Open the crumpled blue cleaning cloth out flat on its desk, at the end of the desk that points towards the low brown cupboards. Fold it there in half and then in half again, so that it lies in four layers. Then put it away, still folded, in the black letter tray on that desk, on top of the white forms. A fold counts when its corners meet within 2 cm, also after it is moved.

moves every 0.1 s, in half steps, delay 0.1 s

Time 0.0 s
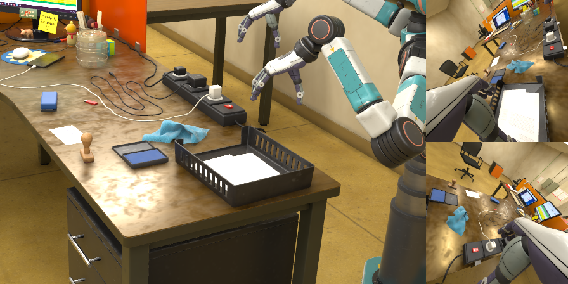C524 R543645765500600500404500527093t515490622i521603619m504605623r487605619l472601598e604609833 L551656677500600500596500473093t515510622i521397619m504395623r487394619l472398598e618663628

hold
L487508516500502500500t500496500i500503501m500504500r500504500l500502501
L462522540500504500500t500493500i500506502m500507500r500507500l500505503
L456526546500506500500t500490500i500509503m500510500r500510500l500507504
R502498501 L468520534t500489500i500510503m500511500r500511500l500506503
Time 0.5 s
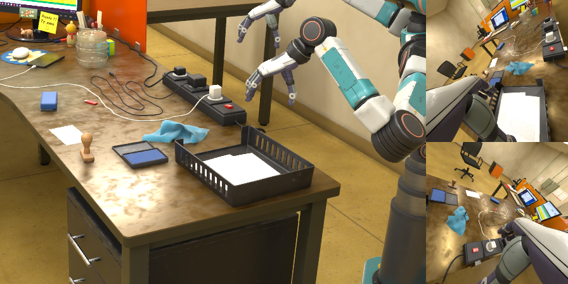C524 R543645765500600500404500527093t515490622i521603619m504605623r487605619l472601598e603609833 L546659682500600500596500471090t515505622i521401620m504400623r488400620l472402600e618659627

L478514526500502500500t500489500i500511502m500511500r500511500l501507503
L480512523502502501500t500489500i500511501m500511500r500511500l501508503e516414486
L480512520502502501500t500490500i500511501m500511500r500511500l501509503e531364489
L476514523t500493500i500510500m500512500r500511500l500510503e522332510
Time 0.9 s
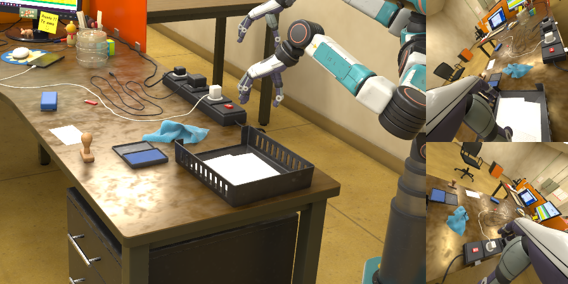C524 R543645765500600500404500527093t515490622i521603619m504605623r487605619l472601598e604609833 L540663688501600499595499469060t515490622i521416623m504415623r488415620l472412605e621634625

L468516532502504501500t500494500i500506500m500507500r500509500l500509502e494356532
L460524543500506500500t500495500m500505500r500505500l500508502e465398544
L452528548500506500500t500494500i500504500m500503500r500503500l500502501
L448532555502506501500t500500499i500504500l500502500
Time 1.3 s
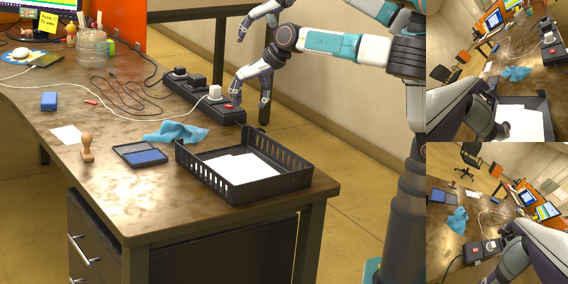C524 R543645765500600500404500527093t515490622i521603619m504605623r487605619l472601598e604608833 L533667695501600499594498466047t515484622i521422623m504423623r488423620l472421607e618612631

L446534561502506501500t501485496i500513498m500507498l500501500
L445536562502508501500t500502500i500501500m500501500
L444536561502508501500t500500501
L445536560502506501500t500500501i500498501m500499501
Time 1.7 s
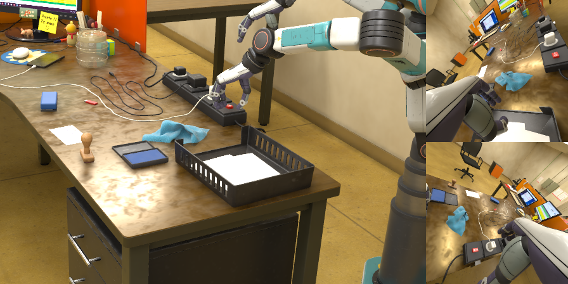C524 R543645765500600500404500527093t515490622i521603619m504605623r487605619l472601598e604608833 L520676709502600499592498461038t515480622i521427623m504426623r488424620l472423607e599602647

L448538559502506501500t499500500i500498500m500499500
L449544557502506501500m500499500
L453552555i500498500
L456556553t500501500e444530557
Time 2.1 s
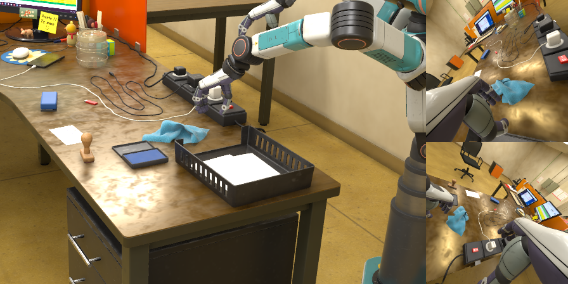C524 R543645765500600500404500527093t515490622i521603619m504605623r487605619l472601598e604608833 L509686722502600499590498457039t515479622i521426623m504425623r488424620l472423607e586603662

L462554547e452538545
L467548540e460536541
L478532526
L492514512
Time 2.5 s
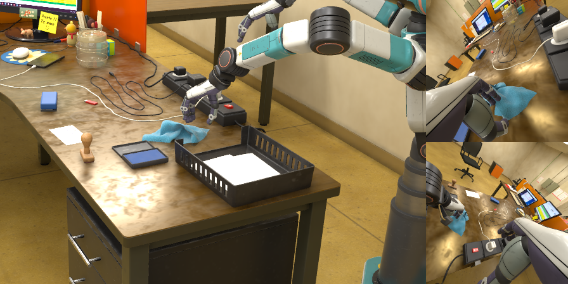C524 R543645765500600500404500527093t515490622i521603619m504605623r487605619l472601598e604608833 L502696730502600499590498457040t515480622i521425623m504425623r488424620l472423607e577610671

hold
hold
L502502501
L500514500
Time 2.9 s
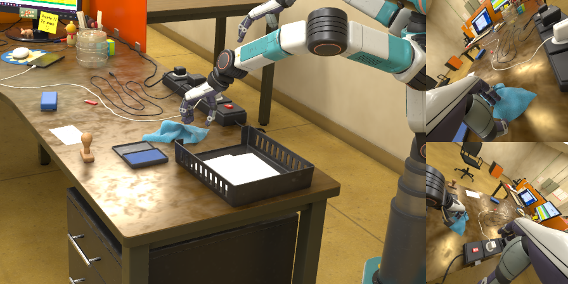C524 R543645765500600500404500527093t515490622i521603619m504605623r487605619l472601598e604608833 L502697731501600500590499457040t515480622i521425623m504425623r488424620l472423607e577610671

L500528500
L500536500498500499500
L502536501
L502534501
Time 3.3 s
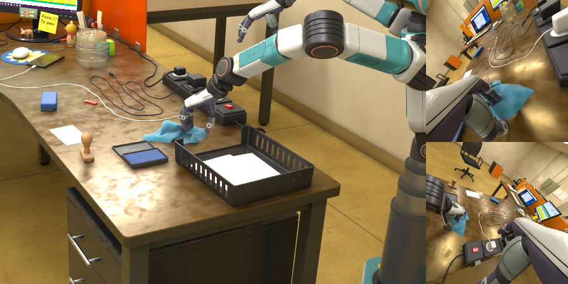C524 R543645765500600500404500527093t515490622i521603619m504605623r487605619l472601598e604608833 L502704731502600499590498457040t515480622i521425623m504425623r488424620l472423607e575613673

L501530498
L501520498
hold
hold
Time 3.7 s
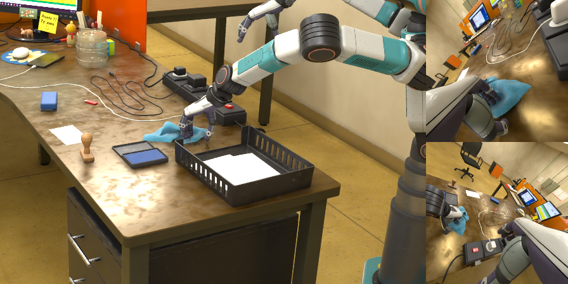C524 R543645765500600500404500527093t515490622i521603619m504605623r487605619l472601598e604608833 L502708731502600499590498457039t515480622i521425623m504425623r488424620l472423607e574615674

hold
L500502500
L502504501
L502504501
hold
L503504499500500500500m500498501
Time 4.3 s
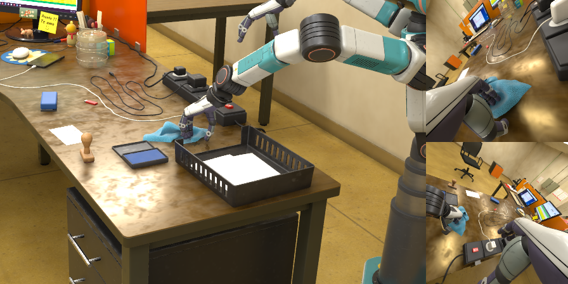C524 R543645765500600500404500527093t515490622i521603619m504605623r487605619l472601598e604608833 L502709731501600499590498457039t515480622i521425623m504426622r488424620l472423607e574615674

hold
hold
L500504500t500499500i500502500m500500501r500503500l500508501
Lt500496500i500505500m500504500r500506500l500511501
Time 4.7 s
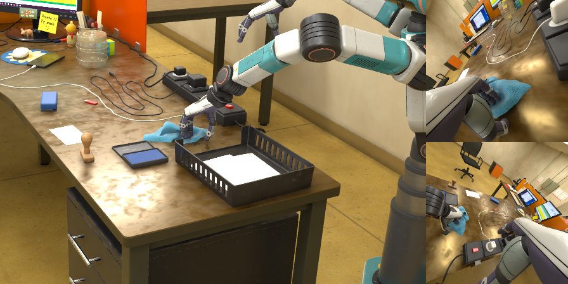C524 R543645765500600500404500527093t515490622i521603619m504605623r487605619l472601598e603608833 L502709731501600499590499457039t515480622i521425623m504426623r488424620l472423607e574615674

Lm500504500
Lt500496500i500505500m500504500r500506500l500503500
Lt500497500i500505500m500504500r500506500
Lt500497500i500505500m500504500r500506500l500502500
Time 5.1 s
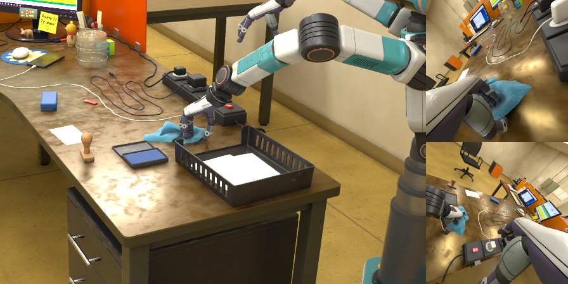C524 R543645766500600500404500527093t515490622i521603619m504605623r487605619l472601598e604609833 L501709731501600499590499457031t515476622i521430623m504430622r488430620l472433608e573615675

Lt500496501i500505500m500504501r500506500l500506500
L503506495t500496500i500506499r500506500l500507500
Lt500496500i500506499m500504500r500506500l500508499
Lt500495500i500505499m500504500r500506500l501508499
